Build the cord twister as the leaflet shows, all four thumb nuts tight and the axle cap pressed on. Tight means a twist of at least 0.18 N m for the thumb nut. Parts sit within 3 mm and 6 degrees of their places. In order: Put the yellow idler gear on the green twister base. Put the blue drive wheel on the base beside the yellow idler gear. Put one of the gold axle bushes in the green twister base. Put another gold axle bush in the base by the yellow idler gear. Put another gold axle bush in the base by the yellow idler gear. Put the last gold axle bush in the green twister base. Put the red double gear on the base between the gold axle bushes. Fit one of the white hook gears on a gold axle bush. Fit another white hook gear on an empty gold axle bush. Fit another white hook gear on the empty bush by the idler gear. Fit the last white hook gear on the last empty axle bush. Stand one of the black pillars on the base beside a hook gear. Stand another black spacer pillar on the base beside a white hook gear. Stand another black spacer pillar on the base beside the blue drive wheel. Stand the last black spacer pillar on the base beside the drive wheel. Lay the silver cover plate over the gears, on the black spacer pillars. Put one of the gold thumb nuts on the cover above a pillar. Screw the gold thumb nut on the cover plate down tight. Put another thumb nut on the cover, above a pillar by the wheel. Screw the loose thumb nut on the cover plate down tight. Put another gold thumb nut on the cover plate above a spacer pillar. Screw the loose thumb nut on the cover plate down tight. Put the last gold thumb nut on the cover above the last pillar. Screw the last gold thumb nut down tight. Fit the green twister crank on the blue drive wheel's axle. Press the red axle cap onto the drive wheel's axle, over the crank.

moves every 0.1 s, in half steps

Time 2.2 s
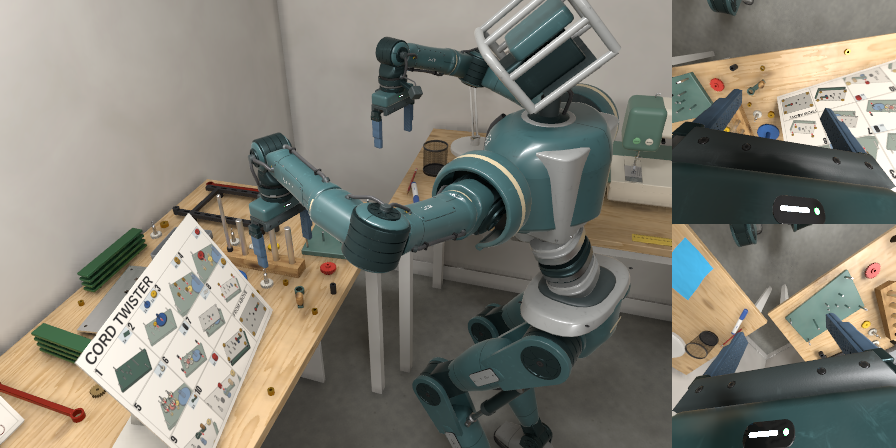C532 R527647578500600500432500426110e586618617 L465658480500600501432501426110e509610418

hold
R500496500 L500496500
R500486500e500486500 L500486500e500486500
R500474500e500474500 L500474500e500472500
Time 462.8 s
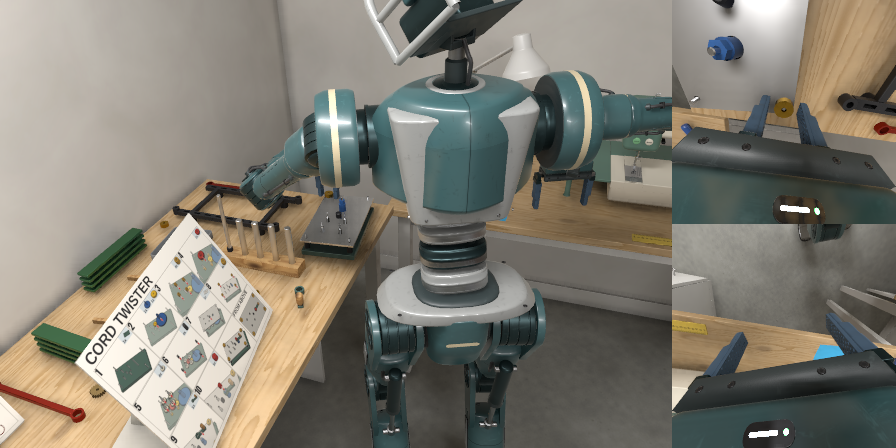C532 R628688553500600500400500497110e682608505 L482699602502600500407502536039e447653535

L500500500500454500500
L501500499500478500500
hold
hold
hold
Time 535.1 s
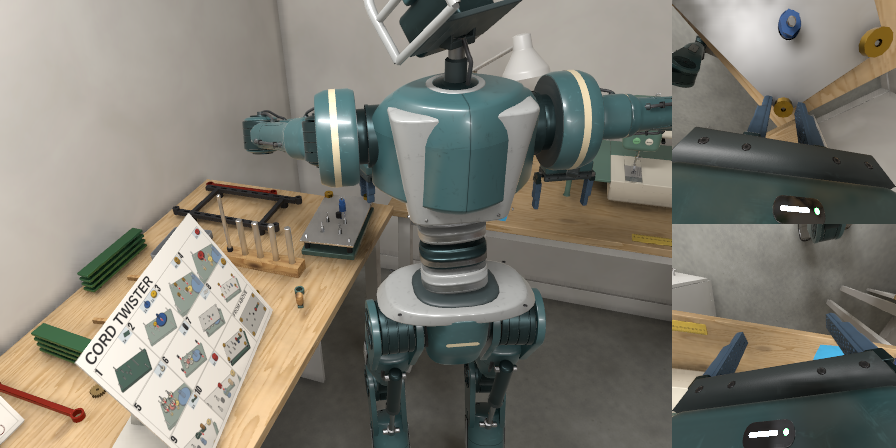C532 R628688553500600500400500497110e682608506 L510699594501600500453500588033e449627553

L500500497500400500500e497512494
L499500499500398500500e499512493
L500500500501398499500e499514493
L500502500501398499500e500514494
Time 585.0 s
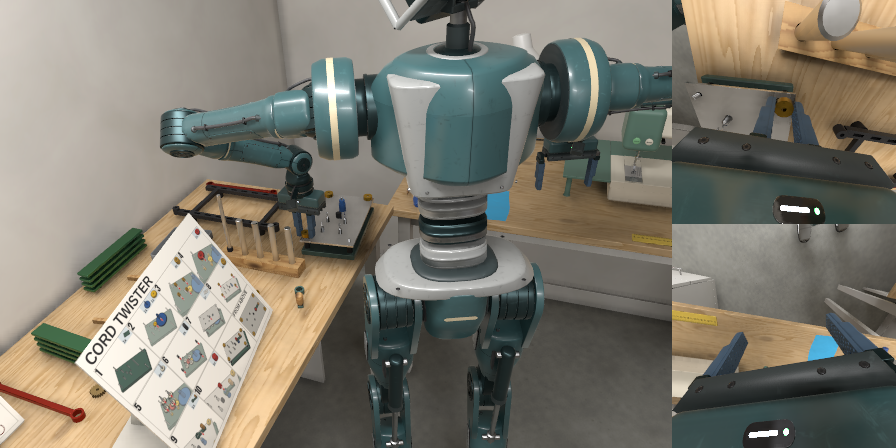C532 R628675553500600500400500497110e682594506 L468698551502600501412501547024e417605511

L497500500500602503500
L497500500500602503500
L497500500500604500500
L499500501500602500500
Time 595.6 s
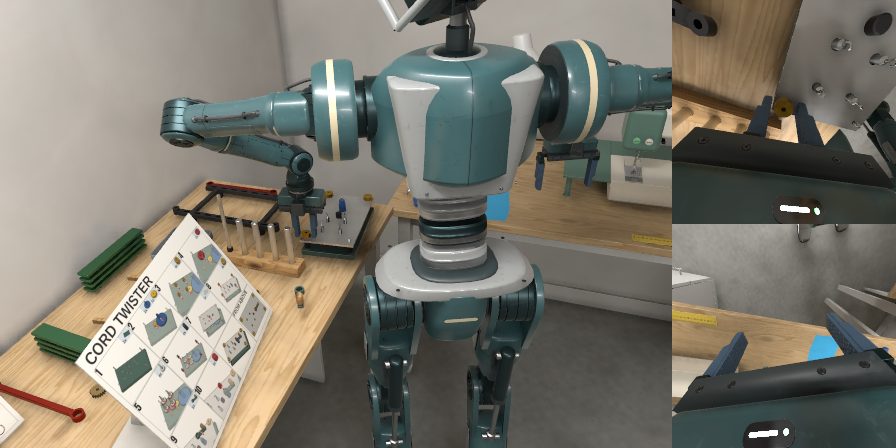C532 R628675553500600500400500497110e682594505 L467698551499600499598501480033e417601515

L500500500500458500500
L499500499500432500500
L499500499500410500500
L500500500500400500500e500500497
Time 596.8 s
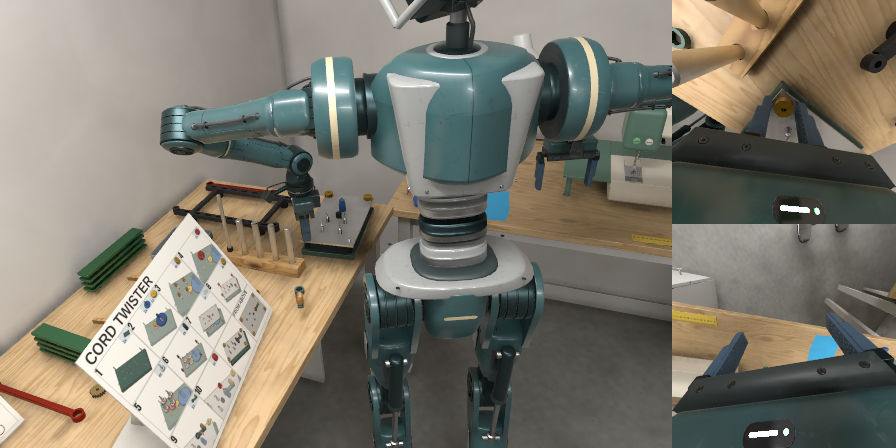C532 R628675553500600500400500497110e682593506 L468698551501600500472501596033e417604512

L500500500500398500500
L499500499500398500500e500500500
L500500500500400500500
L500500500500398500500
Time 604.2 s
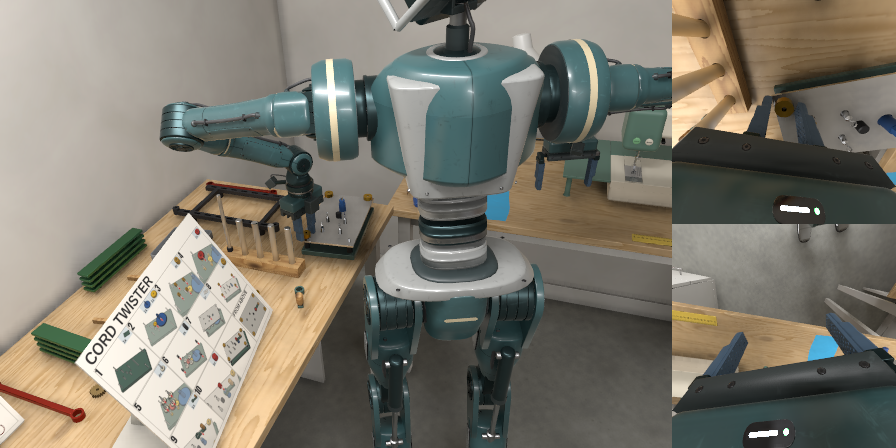C532 R628675553500600500400500497110e682594505 L467698550500600499556501583033e417603513

L500500500500398500500
L500500500500398500500
L500500500500398500500
L500500500500398500500e500500500
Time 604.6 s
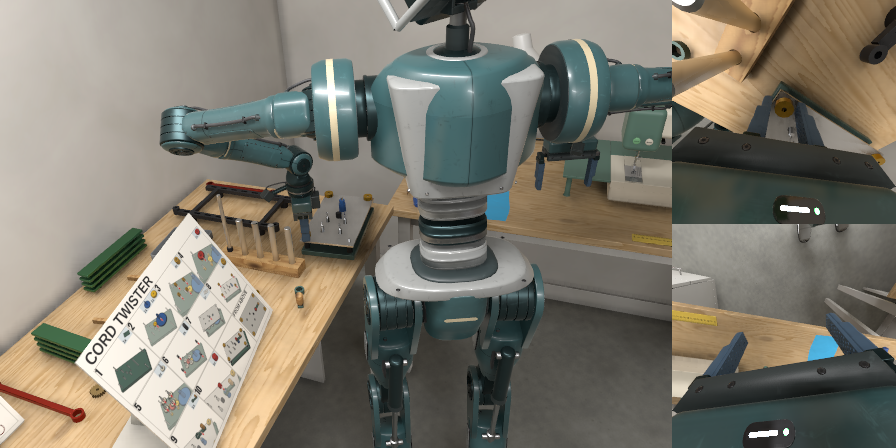C532 R628675553500600500400500497110e682594506 L468698550501600500482501598033e417604512

L500500500500398500500e501498501
L501500501500398500500
L500500500500398500500
L500500500500398500500
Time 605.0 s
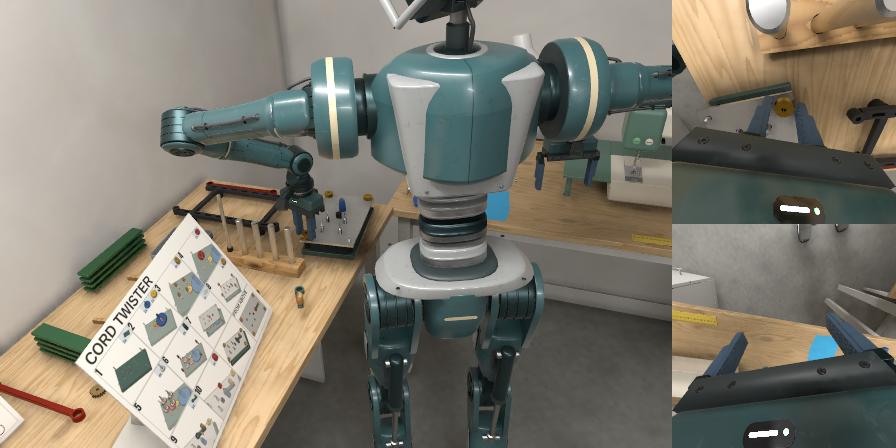C532 R628675553500600500400500497110e682593506 L468698551501600500418500557033e417605512

L500500500500396500500
L500500500500398500500
L500500500500398500500
L500502500500398500500
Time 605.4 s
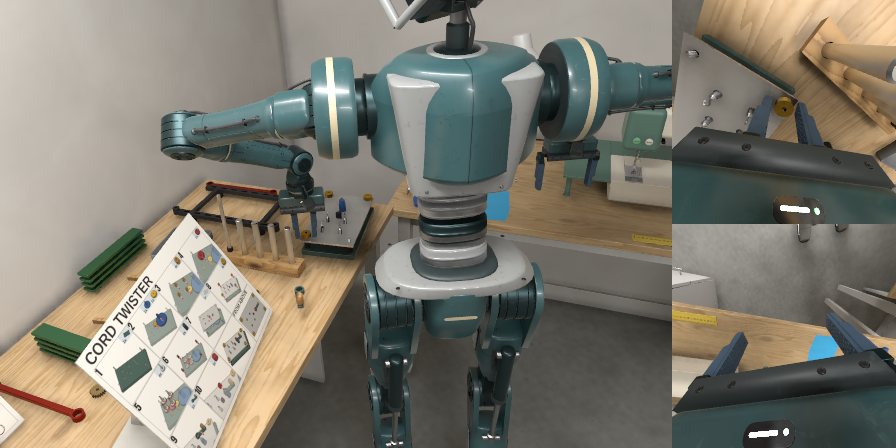C532 R628675553500600500400500497110e682593506 L468698551500600501401500483033e417606510

L499502499500396500500e499500499
L500500500501398499500e499498499
L500498500501398499500e500500497
L500500500500398500500
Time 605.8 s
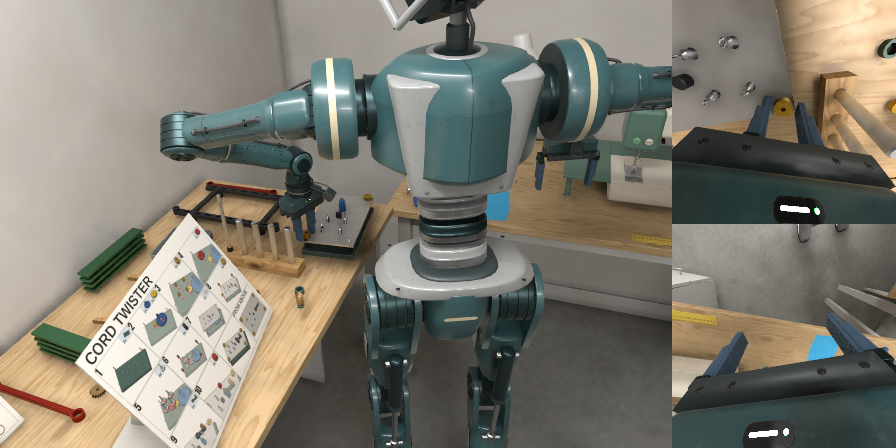C532 R628675553500600500400500497110e682594506 L467698551500600501442501418033e417606510

L500500500500414500500
L501500499500436500500
L500500500500462500500
hold
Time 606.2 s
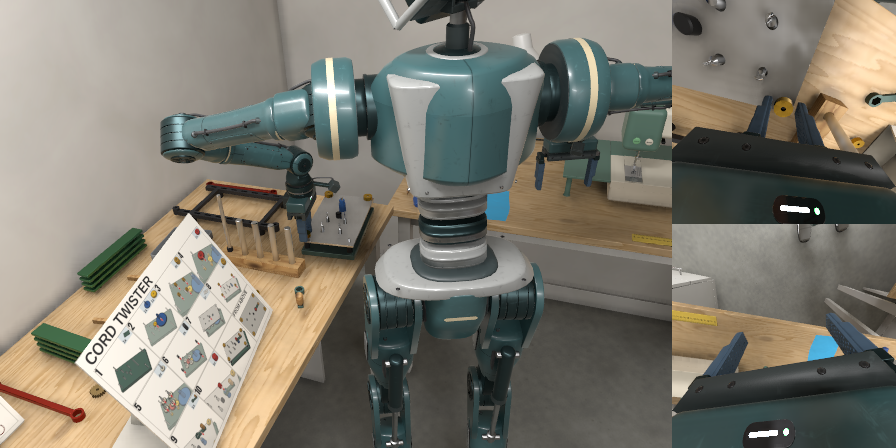C532 R628675553500600500400500497110e682594506 L467699551499600501480501402033e417607509

L500500500500498500500
hold
L500500500500500500496
hold
L500500500500500500496
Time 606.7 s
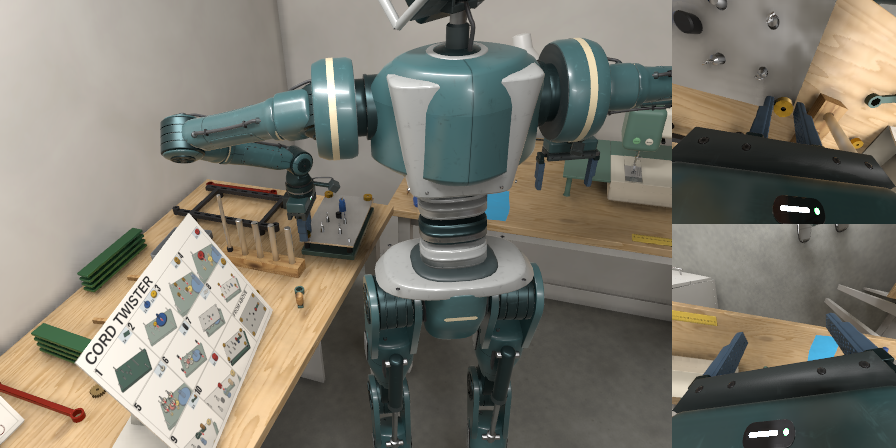C532 R628675553500600500400500497110e682594506 L467699551499600501480501402029e417607509

hold
L500500500500500500496
hold
L500500500500500500496
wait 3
L500500500500502500500
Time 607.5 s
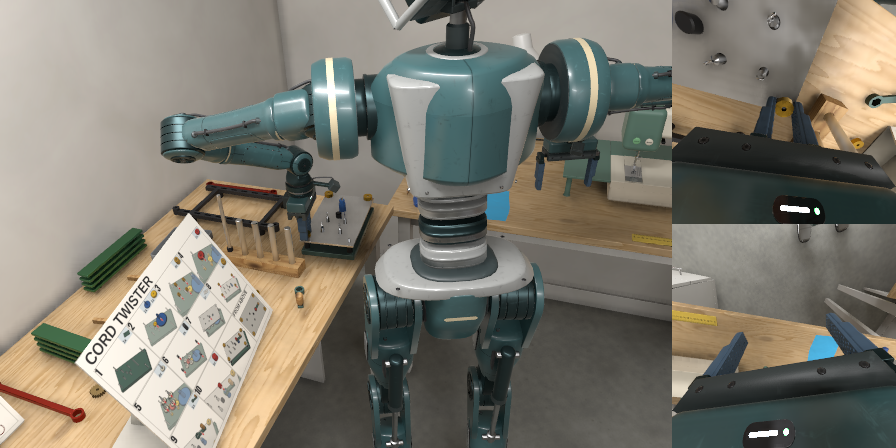C532 R628675553500600500400500497110e682594506 L467698551499600501480501402023e417607509

L500500500500520500500
L500500500500542500500
L500500500500568500500
L500500500500590500500
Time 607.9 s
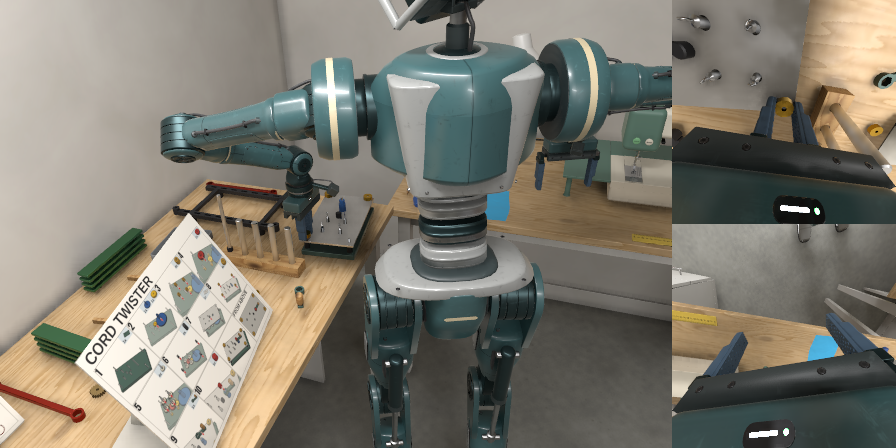C532 R628675553500600500400500497110e682594506 L467699551499600501451501413023e417607509

L500500500500600500500
L500500497500600500500
L500498497500604500500e500490508
L500498497500602500500
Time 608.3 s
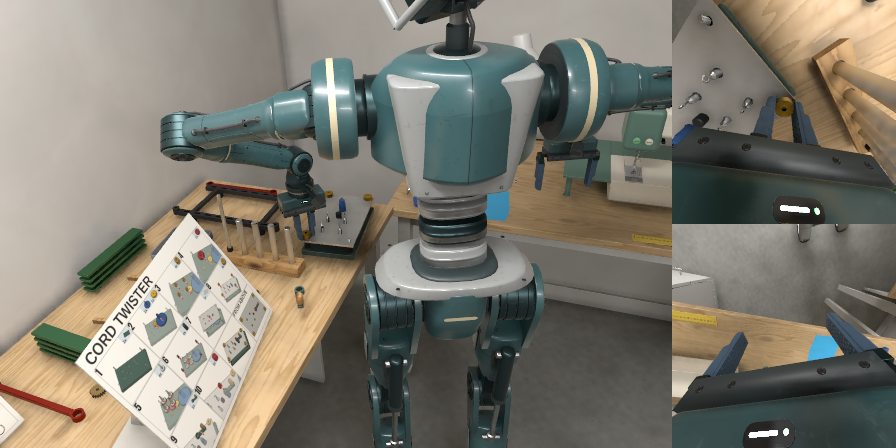C532 R628675553500600500400500497110e682594506 L468699551501600501404501472023e417606511

L499500499499602501500
L499500499499602501500
L499500499500602500500
L500500500500602500500
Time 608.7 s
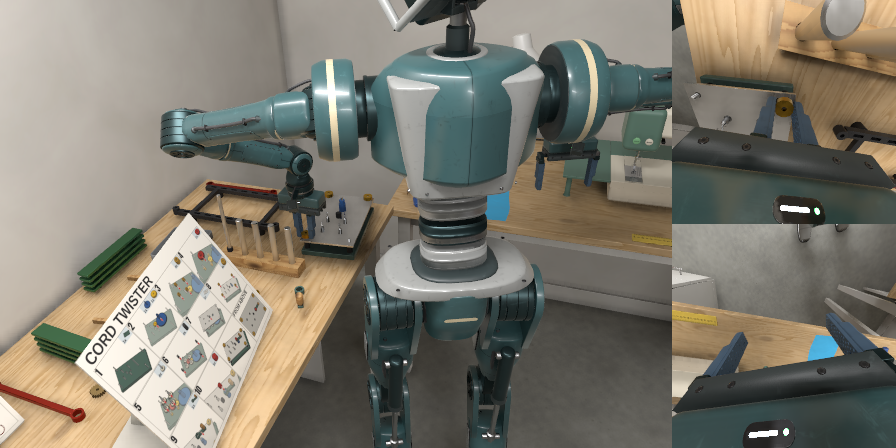C532 R628675553500600500400500497110e682594505 L468699551501600501412501547023e417605511

L500500500500602500500
L500500500500604500500e502492509
L500500500501604501500
L500500500501602501500
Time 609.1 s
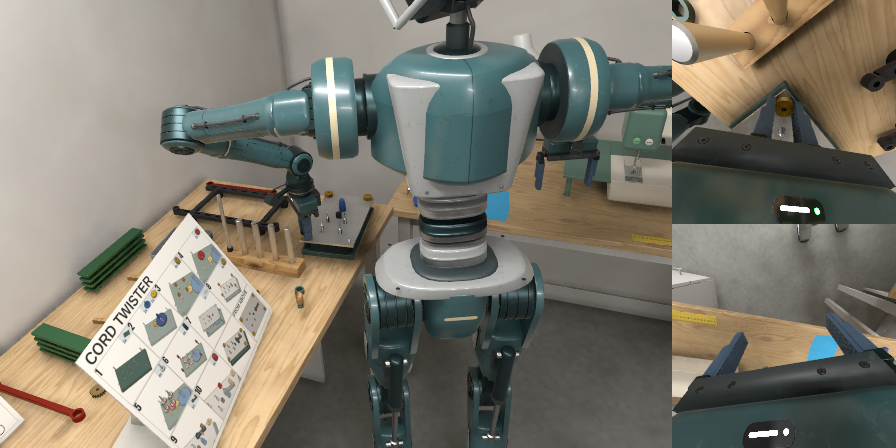C532 R628675553500600500400500497110e682593506 L468699551501600500471501596023e417604512

L499500499500602500500
L497500500500602500500
L500498500500602500500
L500498500501602501500e501492507
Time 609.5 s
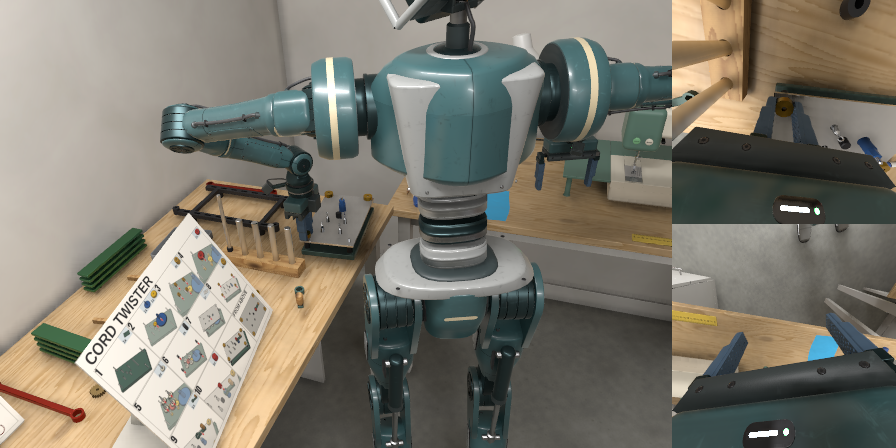C532 R628675553500600500400500497110e682594506 L467699550501600499546501589023e417603513

L500498500501604501500e501490510
L499498501500602500500
L499498501500602500500
L499498501500600500500
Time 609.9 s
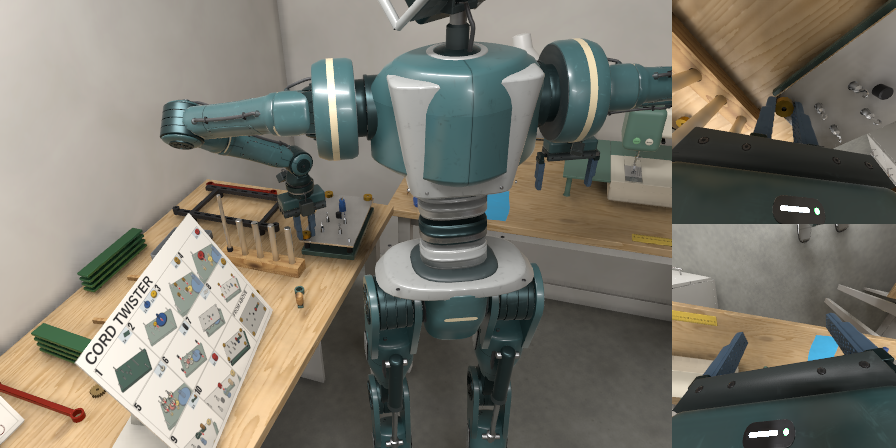C532 R628675553500600500400500497110e682594506 L467699550500600499595501531023e417602514

L499498501500586500500
L500498500500566500500
L500498500500540500500
hold
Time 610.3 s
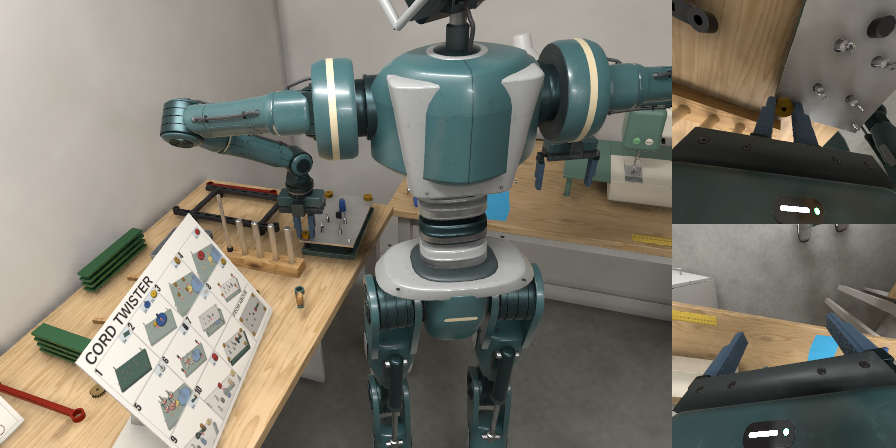C532 R628675553500600500400500497110e682594506 L467699551499600499598501481023e417601515

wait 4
L500496500
hold
hold
L500496500500500500515
L500496500500500500510
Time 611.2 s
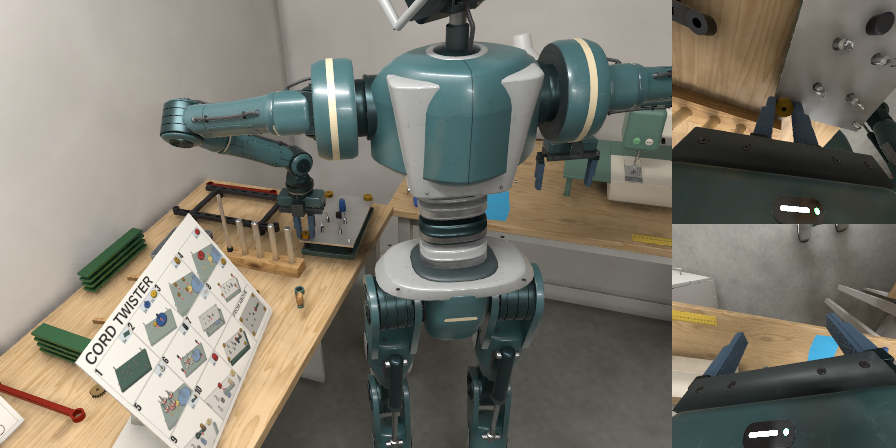C532 R628675553500600500400500497110e682594506 L467699551499600499598501480026e417601515

hold
hold
hold
hold
L500500500500492500500
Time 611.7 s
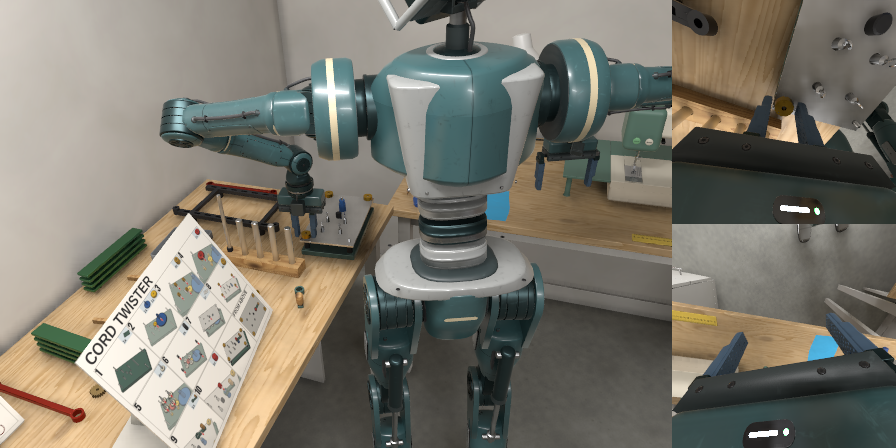C532 R628675553500600500400500497110e682594506 L467698551499600499598501481033e417601515

L500500500500470500500
L500500500500444500500
L500500500500420500500e500500500
L500500500500404500500
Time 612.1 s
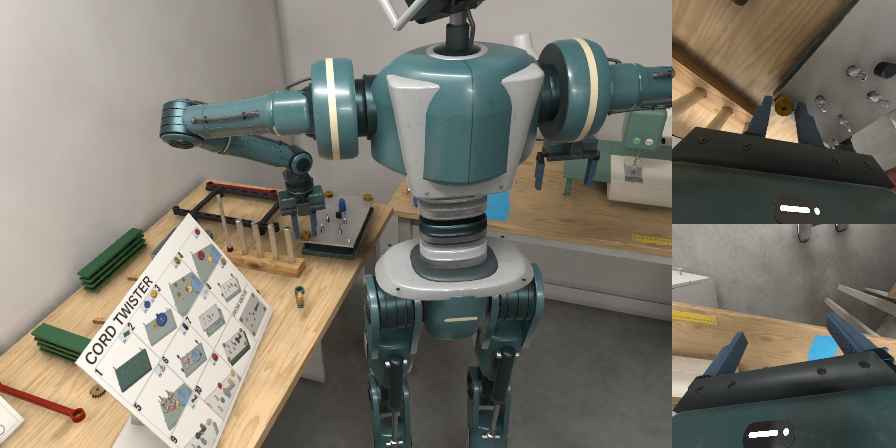C532 R628675553500600500400500497110e682594506 L467698551500600499596501528033e417601514

L501498501500398500500
L500500500500398500500
L500500500500398500500
L499502501500398500500
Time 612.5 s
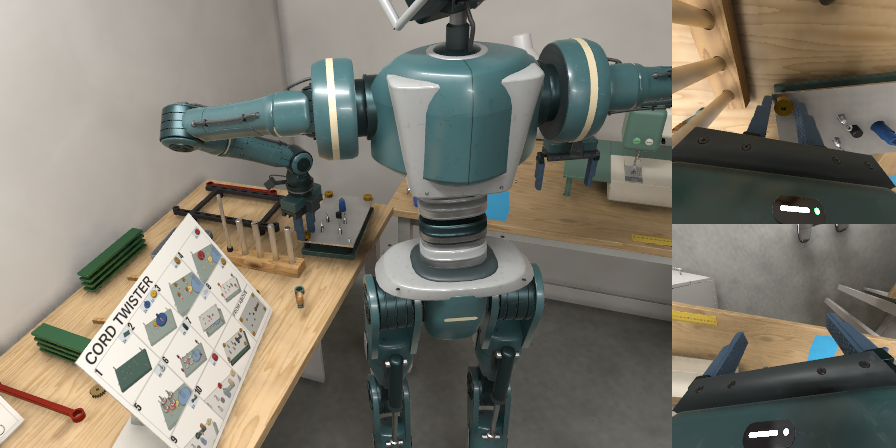C532 R628675553500600500400500497110e682594506 L467698551501600499548500588033e417603513

L499502501500396500500
L499500499500398500500e500500500
L500500500500398500500
L501500501500400500500
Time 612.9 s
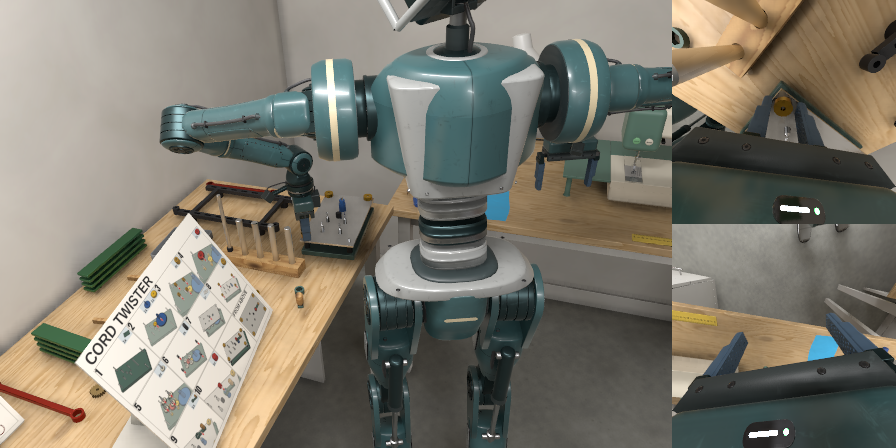C532 R628675553500600500400500497110e682594506 L468698551501600500472500596033e417604513

L500500500500398500500
L499500499500398500500
L499500499500398500500
L501500499500398500500
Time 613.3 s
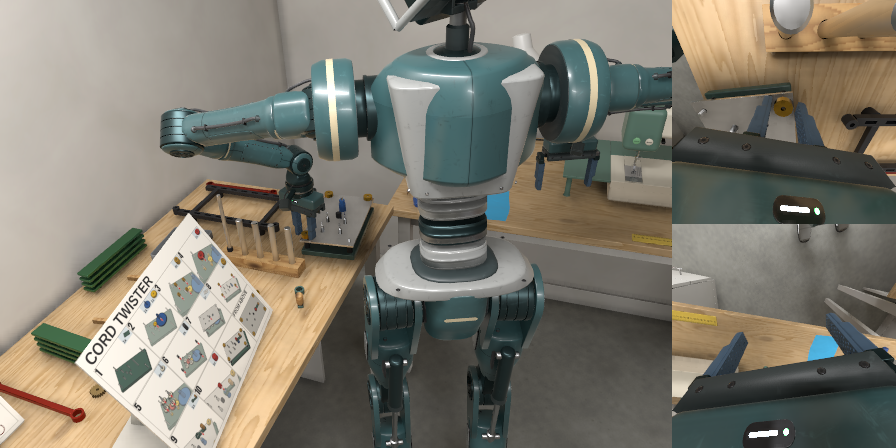C532 R628675553500600500400500497110e682594506 L468698551501600501413500549033e417605511

L501500499500398500500
L500502500500398500500e500500500
L500502500500398500500
L501500501501398499500
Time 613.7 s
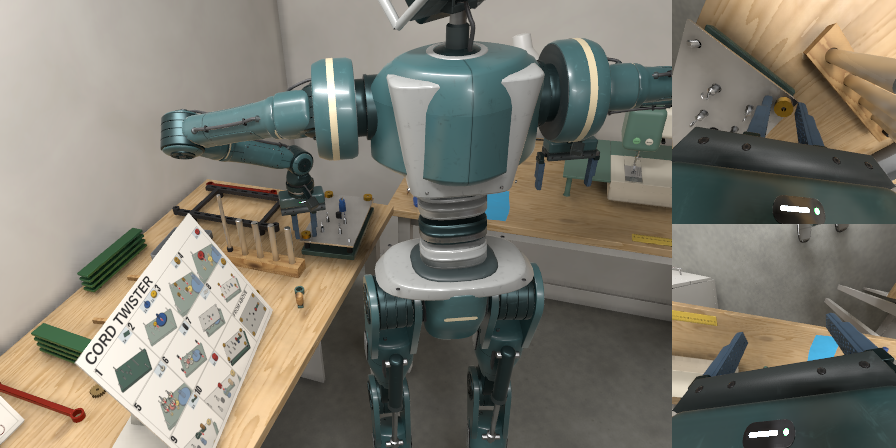C532 R628675553500600500400500497110e682594506 L468698551500600501404500473033e417606511

L501498501501398499500
L500498500500398500500
L500500500500398500500
L500502500500404500500
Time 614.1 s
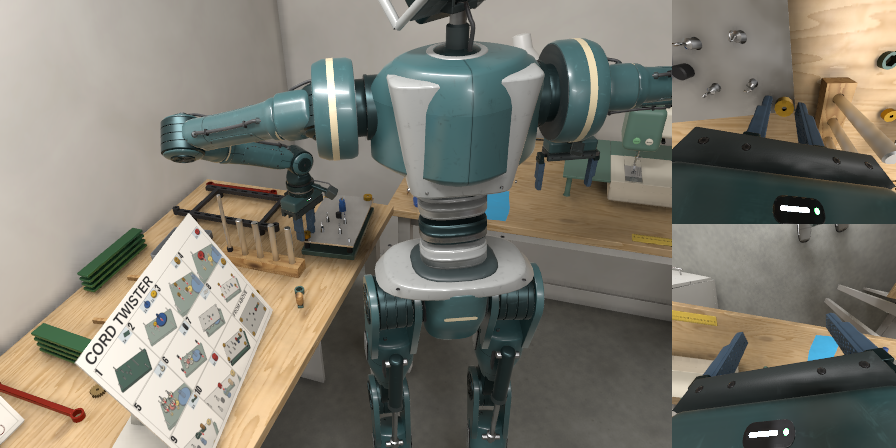C532 R628675553500600500400500497110e682594506 L468698551499600501450501414033e417607510

L500502500500424500500
L500500500500448500500e500496503
L500500500500476500500
hold
